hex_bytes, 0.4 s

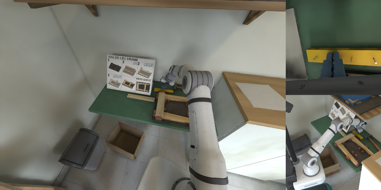R 180 655 692, -25 95 16, 94 28 -21, 2. Base. Head 29 47. Camera 1508, 0 73 68, 100 0 0

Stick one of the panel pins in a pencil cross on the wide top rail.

80C7D480A5348047B7FED800800800800800
